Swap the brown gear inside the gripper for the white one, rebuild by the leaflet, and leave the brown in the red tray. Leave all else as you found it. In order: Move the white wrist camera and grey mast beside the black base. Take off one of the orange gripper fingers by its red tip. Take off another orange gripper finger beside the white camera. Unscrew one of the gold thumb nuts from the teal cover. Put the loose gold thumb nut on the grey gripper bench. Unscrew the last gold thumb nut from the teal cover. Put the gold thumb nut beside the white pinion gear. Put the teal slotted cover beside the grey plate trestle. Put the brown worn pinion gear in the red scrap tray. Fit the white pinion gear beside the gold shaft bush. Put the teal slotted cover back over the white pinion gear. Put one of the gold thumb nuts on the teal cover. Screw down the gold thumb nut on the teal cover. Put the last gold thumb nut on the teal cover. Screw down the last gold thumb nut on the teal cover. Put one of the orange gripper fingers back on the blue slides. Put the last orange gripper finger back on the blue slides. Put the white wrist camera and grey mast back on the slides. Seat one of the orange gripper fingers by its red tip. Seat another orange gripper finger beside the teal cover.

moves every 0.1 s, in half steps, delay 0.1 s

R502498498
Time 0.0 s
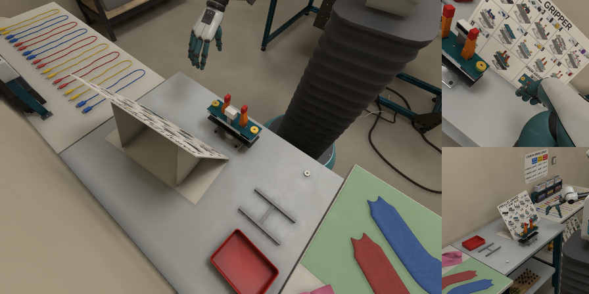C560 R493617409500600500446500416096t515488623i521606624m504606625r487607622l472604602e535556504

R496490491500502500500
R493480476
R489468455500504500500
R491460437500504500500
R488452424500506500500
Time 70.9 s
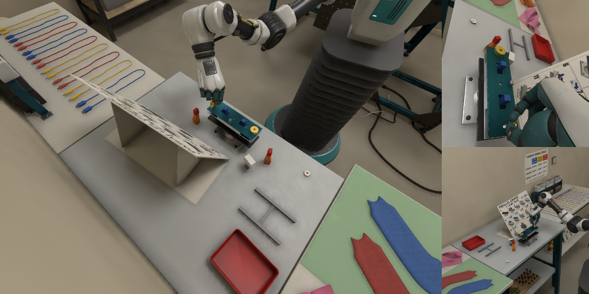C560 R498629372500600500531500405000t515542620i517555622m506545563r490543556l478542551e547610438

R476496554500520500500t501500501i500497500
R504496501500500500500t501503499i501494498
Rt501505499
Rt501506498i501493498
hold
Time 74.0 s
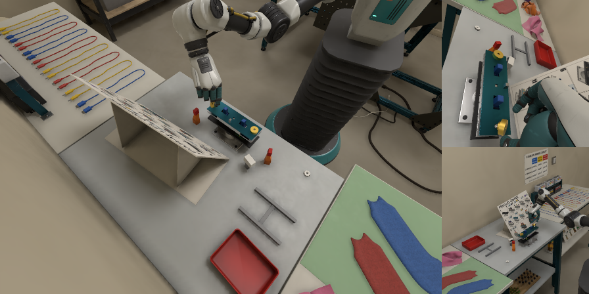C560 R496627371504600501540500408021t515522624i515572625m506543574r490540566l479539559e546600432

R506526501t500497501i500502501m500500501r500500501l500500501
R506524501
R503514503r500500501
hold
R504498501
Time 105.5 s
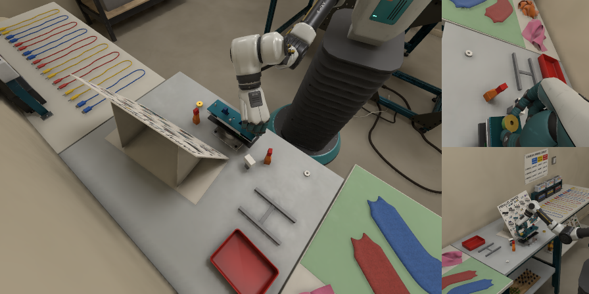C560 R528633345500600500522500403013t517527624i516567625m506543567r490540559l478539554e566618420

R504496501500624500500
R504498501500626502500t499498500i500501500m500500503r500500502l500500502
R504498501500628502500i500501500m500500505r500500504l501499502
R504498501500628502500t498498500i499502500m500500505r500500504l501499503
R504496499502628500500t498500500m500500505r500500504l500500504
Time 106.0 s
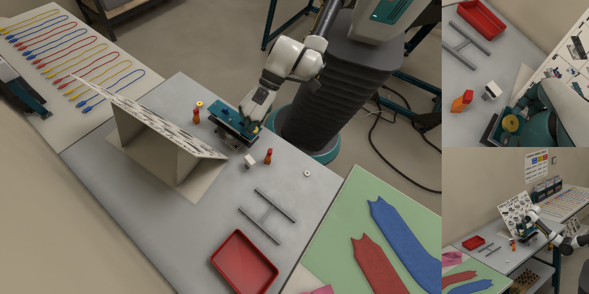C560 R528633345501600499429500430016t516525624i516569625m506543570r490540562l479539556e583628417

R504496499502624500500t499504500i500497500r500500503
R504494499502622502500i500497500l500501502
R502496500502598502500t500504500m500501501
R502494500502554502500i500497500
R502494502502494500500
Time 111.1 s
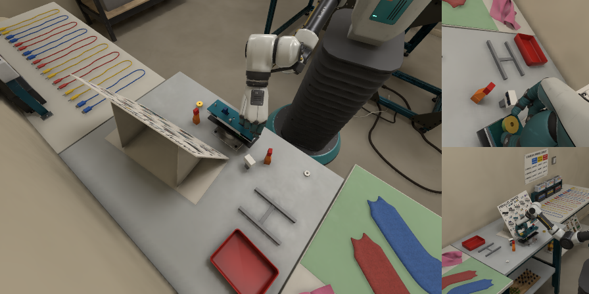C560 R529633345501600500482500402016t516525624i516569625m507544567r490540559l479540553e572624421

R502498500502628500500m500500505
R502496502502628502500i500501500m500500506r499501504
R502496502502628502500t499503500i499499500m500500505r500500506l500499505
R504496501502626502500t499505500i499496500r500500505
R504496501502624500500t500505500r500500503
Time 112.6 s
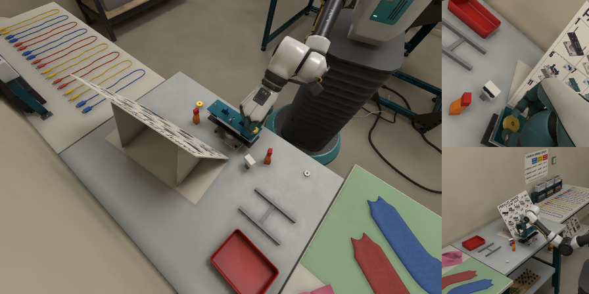C560 R529633345500600501440501420009t517530624i515564625m507543568r490540561l479539555e585627415

R500496500498372500500m500500497r500501497l500501498
R500496500498374498500
R500494500498400498500t499507498i501494498m500500499r500500499l500500499
R502494500498446498500t499500500i500501500m500500502r500499501l500499501
R502496500498508500500t499498500i500502500m500500502
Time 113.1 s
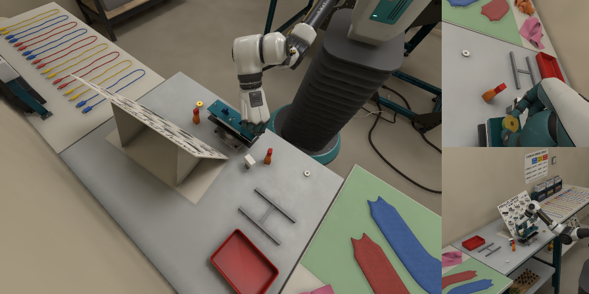C560 R529633345500600500530500405009t518529624i515563625m507543565r490540558l479540553e567619420

R504498501500568500500t499496500i500504500
R504498501500608500500i500504500r500500501
R506496501500624500500
R504496501500626500500i500501500
R504496501500626500500t499499500i500501500m500500503r500500502l500500502
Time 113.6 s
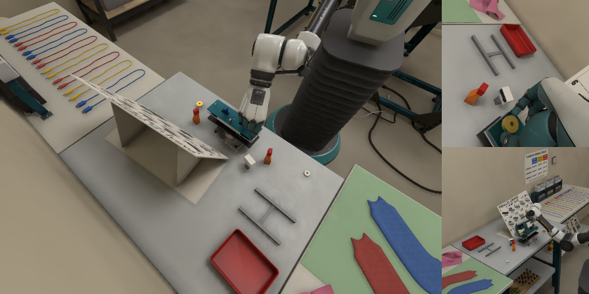C560 R529633345501600500465500406016t517525624i515568625m507543567r491540560l479539554e575626420

R504496501502628500500m499500505l501499502
R504496501502626500500t499499500i500501500m499500505r500500502l501499503
R504496501502626502500t499504500i500497500m499500505r499501505l500500504
R504496501502622502500
R504494501502602502500t499504500
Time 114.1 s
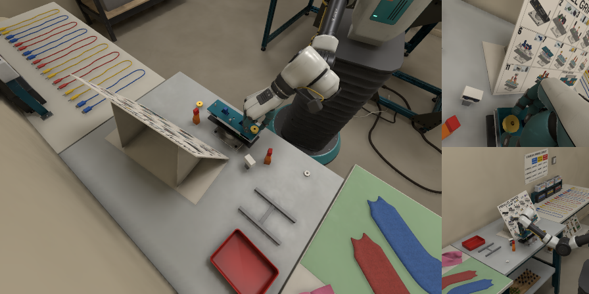C560 R529633345501600499402501482015t516526624i515568625m506543573r490540564l479539558e591624410

R502494500502560502500t500503500i500497500r500500501
R502496500502500500500m500501500
R502496502502440500500t501507498i501493498m500500498r500500498l501500498
R502496502500400500500t500505499i500495499m500500497r500500497
R501498504500380500500m500500497l501501497
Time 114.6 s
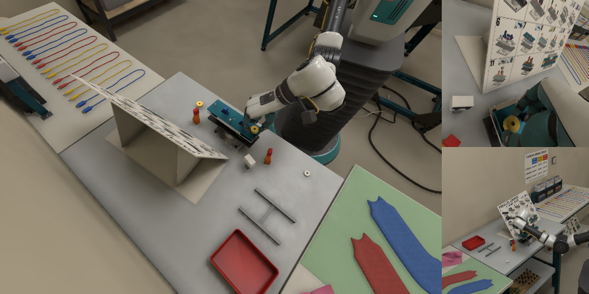C560 R529633344500600500400500493010t516529624i516565625m506543573r490540565l479539558e592618406

R501496504500374500500t498506498i500495499m500500497r500500497
R502496502500372502500t499508498i501493498m500500497r500500497l501500498
R502496498498374502500t499509498i502492498m500500497l500500498
R500496498498372500500t499510497i502491497m500500497r500500497l500500498
R502496498500372498500t499512496i501490497m500500497l500500498
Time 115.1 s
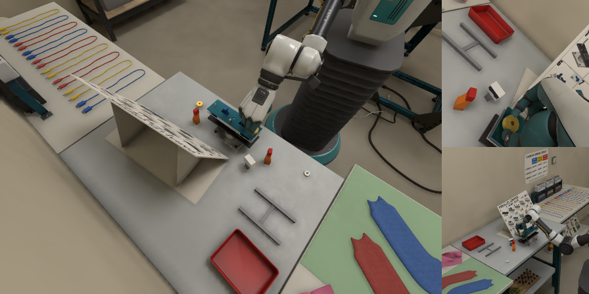C560 R529633345500600500453500411009t516529624i516564625m506543569r490540561l479540555e582628417

R502496500500372498500m500500497r500501497l500501498
R502494500498390500500m500500497l500501498
R502494500496434499500m500500497r500501498
R502494500496474499500m500501498r500501498l500501499
hold
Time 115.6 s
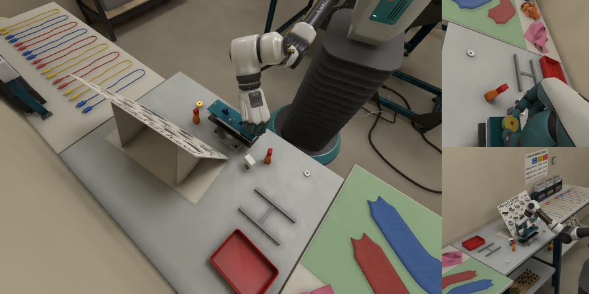C560 R529633345500600500532500405009t516529624i515563624m506544564r490541557l478541552e566617420

R502494500
Rt499510497i502492498m500501499r500501499l500500499
Rt500504499i501497499m500500499l500500499
R502494500500504500500t500499500i500501500m500499500r500500501l500500501
R504496501500540500500t500497500i499503500m500499501r500499501l500500501
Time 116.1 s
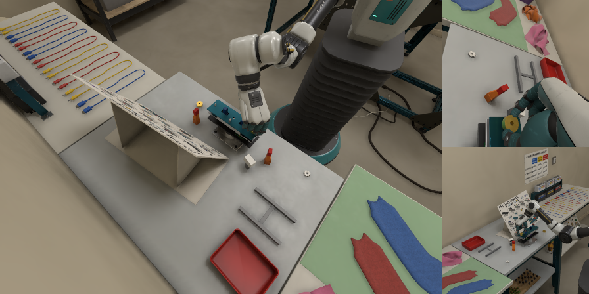C560 R528633345500600500533500406010t516529624i516564624m506545563r490542556l478541551e566617420

R504496501502584500500
R505498503500614500500
R503496503500624500500
R504498501500628500500
R504498499502626500500t500499500m500500502r500500501l501499501
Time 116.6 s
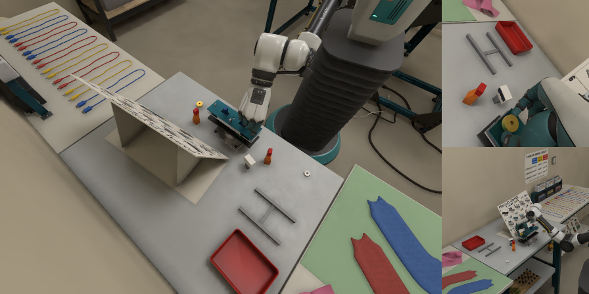C560 R528633345501600500460500408014t516526624i515567624m506544564r490541557l478541552e576627420

R504498499502628500500t499498500i500502500m500499506r500500503l500500503
R502496500502626502500t499501501i500500501m500500510r500499509l501498508
R502494500502626502500t499503501i500498501
R504496501503622503500m500501505
R504494501502590502500t500501500i500499500
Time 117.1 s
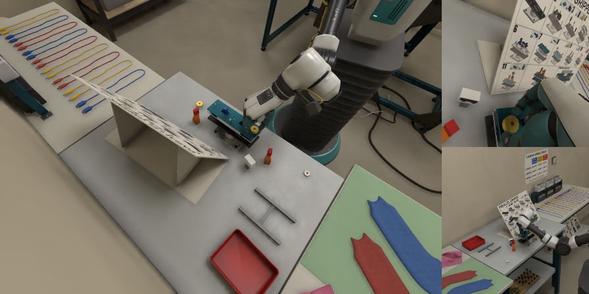C560 R528633345501600499401501488013t515527625i515567626m506543573r490540565l479539559e591623409

Rt501506499i501495499m500500499r500500499l500500499
R503496503502480500500t501511497i501489497m500500497r500500497l500500497
R503498503502426500500t501512497i501489497l501500497
R502498502500390500500t500508498i501492498m500500497r500500497
R502496502500376500500i501492498m500500497r500500497l501501498
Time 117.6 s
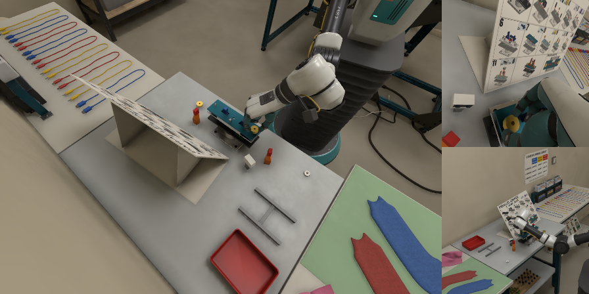C560 R529633345500600500401500488010t516529624i515565625m506544571r490540563l479539557e592619407

R502496502500372500500t499509498i502491498m500500497l501500498
R502496500500374500500t499511497i502489497m500500497r500500497l500500498
R502498500498374500500t499513497i502488497m500500497r500500497l500500498
R502496502498374500500t499514496i502487496m500500497l500500498
R502496502498372500500m500500497r500501497l500501498
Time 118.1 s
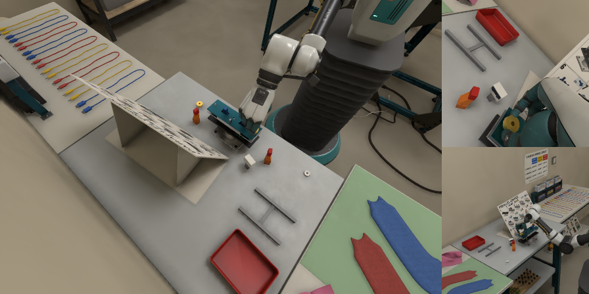C560 R529633345500600501459501409010t516529624i516564625m507544566r491540559l479540554e581627417

R502496502498372500500i502488497
R502496502498402498500t499506499i500494499m500500499r500500499
R502496500498448498500t500499500i499500500m500500502r500499501l500499501
R504496499498514500500t500497500i500502500m500500502
R504498499500572500500t500496500i500504500r500500501
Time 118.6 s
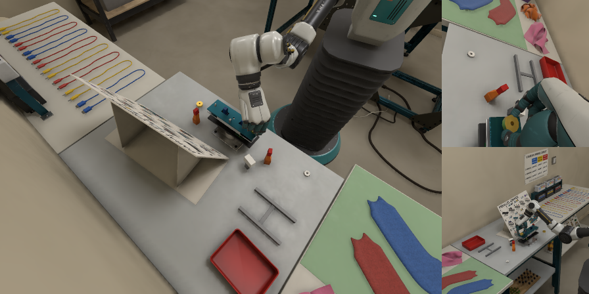C560 R529633345500600500532500405011t517528625i515565625m507544565r491540558l479540553e566617420

R504498501500610500500t500497500
R504496501500624500500
R504496501500626500500t500498500i500501500m500500503r500500502l500500502
R504498499500628500500t499499500i500501500m500500505l500500503
R502496500502626502500t499499500i500501500m500500506r499501504l501499503
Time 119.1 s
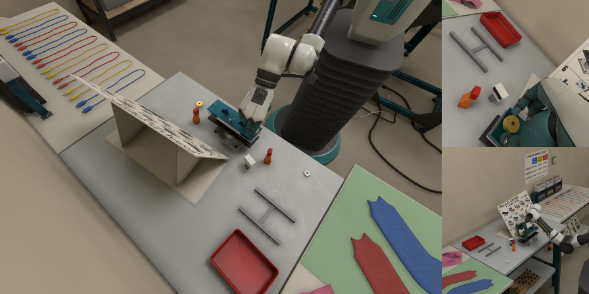C560 R529633345501600500445500416017t516524625i515569625m507544567r491540559l478539554e580628418

R502496500502628502500t499502500i500499500m500500505r499499505l501500505
R502494500502626502500t499504499i500497499m500500504r500500505
R502496498502622502500t500508498i501492498m500500501r500500502l500501501
R502494500502596502500t500502500i500498500m500500501r500501501l500500501
R502494500502552502500t500505499i500495499m500500499r500500499l500500499
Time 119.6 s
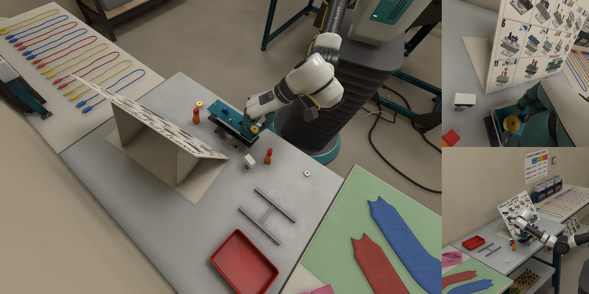C560 R529633344500600499400500504011t515528624i516566625m507544574r490540565l479539559e592620407

R503496503502492500500t501510498i501490498m500500497r500500497l500500497
R503498503502436500500t501512497i501488497l501500497
R502498502500396500500t500505499i500494499m500500497r500500497
R502498502500378500500i501496499m500500497r500500497l501501498
R502496502500374500500t499506499i501494499m500500497l500500498
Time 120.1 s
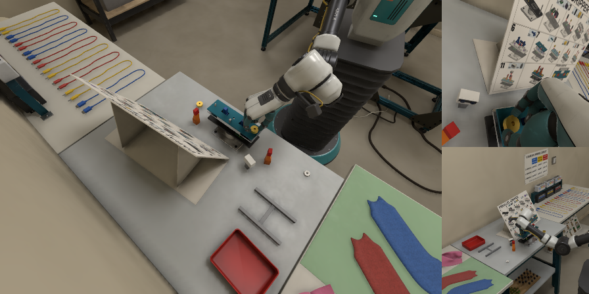C560 R529633344500600500404500472010t516529624i515565625m507544570r490540562l479539556e591622409

R502496502500374500500t499508498i501493498m500500497r500500497l500500498
R502496500500374500500t499509498i501491498m500500497r500501497l500500498
R502496500498372500500t499511497i501490497m500500497l500501498
R502496500498372500500t500512497i502489497m500500497l500501498
R502496502498372498500r499501498l500501498
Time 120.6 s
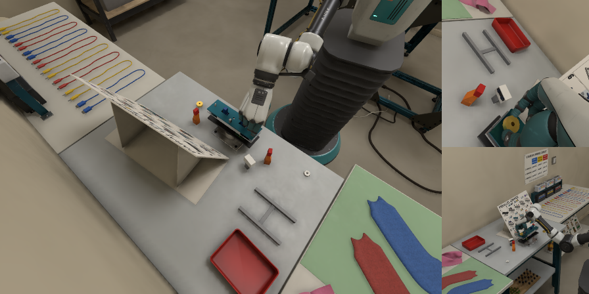C560 R529633345500600501475500403010t516529624i515564625m507544565r490541558l479540553e578627419

R502496502498394498500m500501498
R502492500498438498500t499512497r499501499l500501499
R502492500
R502492500
hold
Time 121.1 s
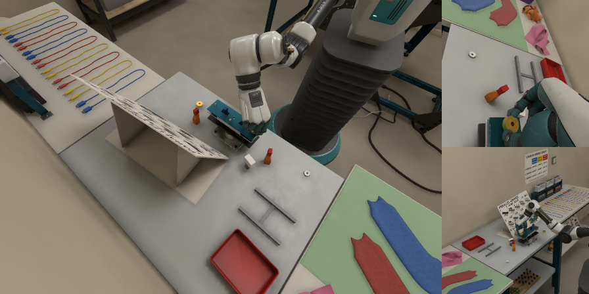C560 R529632345500600500533500406010t515529624i516564625m507545563r490542556l478542551e566617420

hold
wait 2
R502484500t501514496i501488497r500501500
R502474500t501515495i501487496
R507466495t502517495i502485495
R519470488t502512497i501489497r500501499
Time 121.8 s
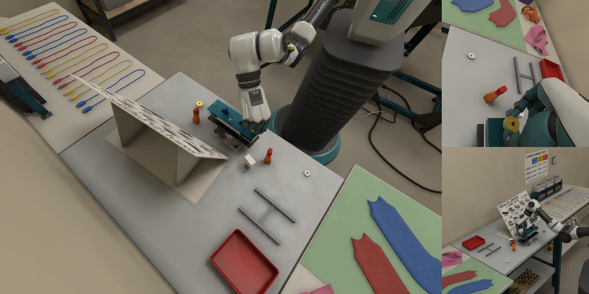C560 R528629344500600500533500406009t514530624i515564625m507545563r490543556l478542551e565615419

R537478471t502507499i501493499
R553492456
R566510441i501493498r500500501
R574524432t501507498
R575540428
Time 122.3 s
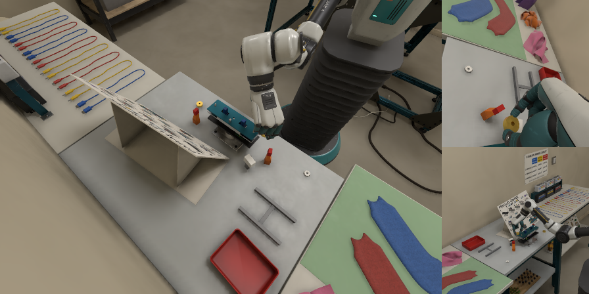C560 R537628337501600500533500406010t515530624i515565626m507545563r490543556l478542551e572613413

R573550428
R566564433t500509498i501491498
R560572442t501511497i502489497r500500499
R546578457t501513497i502488497
R532574474t501514496i502486496
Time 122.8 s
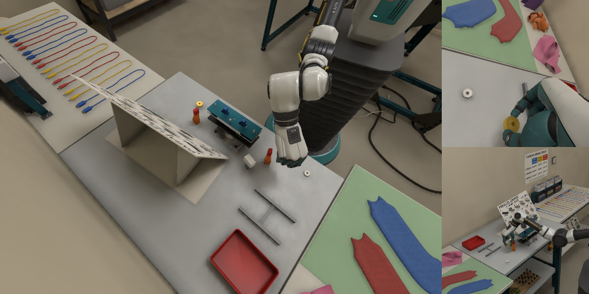C560 R553641320501600501533500406010t515530624i515564625m507545563r490543557l478542551e584612406

R519560490t502516495i502485495
R509546498t502516495i502483494
R504530501t502511497i502489497
R504524501t501506498i501493498
hold
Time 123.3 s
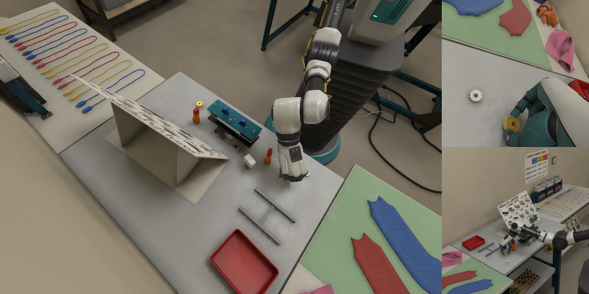C560 R557656316501600500533500406009t515530624i515564625m507545563r490543556l478542551e587614405

hold
R502500502t501509498
Rt501508498
Rt501509498
Rt501505499i501496499
R503500503t500499500i500499500
Rt500498500i500502500
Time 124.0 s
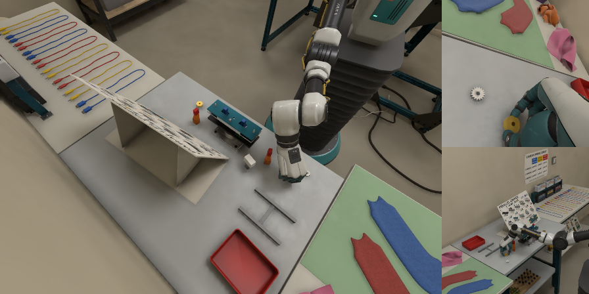C560 R557657316501600500533500406010t515529624i515564625m507545563r490543556l478542551e587614405

Rt500496500i500504500
R503488503t500491500i500510500m500500502r500499502l500499501
R503472503500502500500t501489500i500512500m500499506r500500504l500499503
R499446504500508500500t501492500i500508500r500499504
R492424510500518500500t500497500i500502500m499500506r500498506l501498506
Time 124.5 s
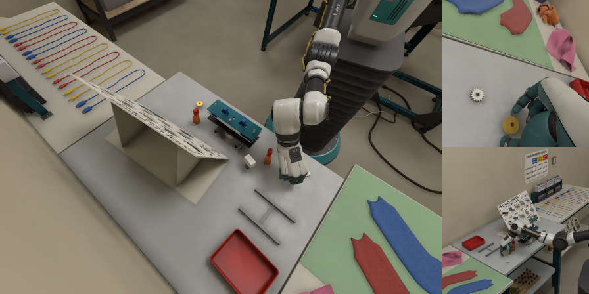C560 R558655316501600500532500405025t515519624i515575625m507544567r490542559l478541553e588615406

R481412520500528502500m499500506r500498505l501500503
R473416531500534500500t500501500r500499504l500500503
R460426540500538500500r500500502l500500502
R451440547500538500500r500500502l500500502
R446452552500540500500m500500501
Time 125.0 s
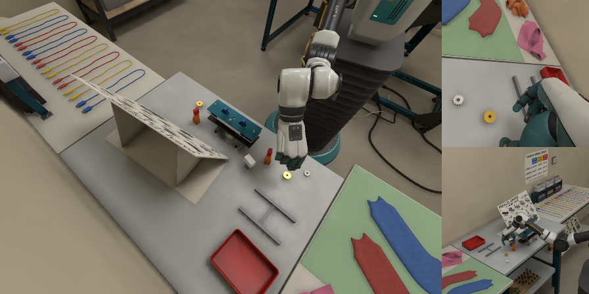C560 R551637322500600499508499400026t515518624i515575625m506544574r490540565l478540558e588617407

R446458552500540500500l501500501
R447466554502540500500
R445472555502540500500
R442476559500540500500
R441480563500540500500
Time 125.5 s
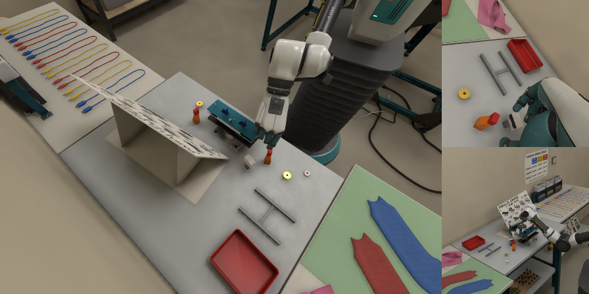C560 R537629335500600499474499403026t515518624i515575625m506543574r490540566l479540559e583622412

R438484566500540502500
R434488569502542502500
R430492567502538500500
R433496563500534500500
R443502555500526500500
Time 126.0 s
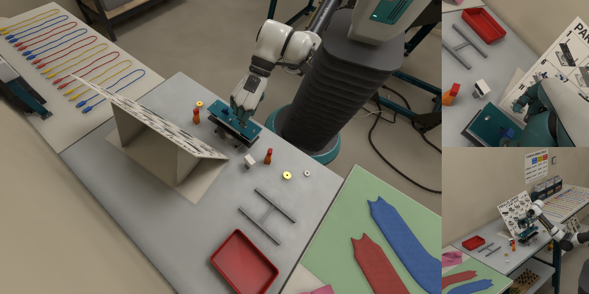C560 R521626351500600499444499417026t515518624i515575625m506543574r490540566l479540559e575626419

R460508542500520500500
R478506526
hold
hold
R502496500
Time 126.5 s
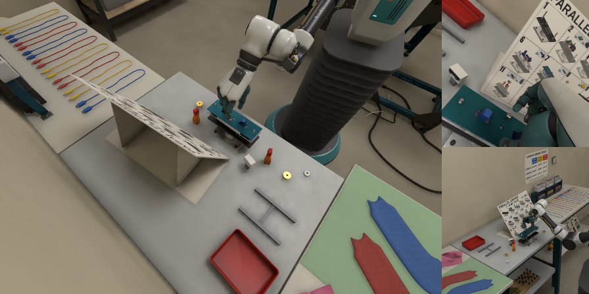C560 R513628358500600499435499424026t515518624i515575625m506543574r490540566l479540559e569628426

R502496500
hold
Rt500497501i500505501m500500504
Rt500488502i501514502m499502521
Rt500478501i504523501m499523542
R504496501500502500500t500474498i508524498m500555545
Rt500481497i507516497m501554529
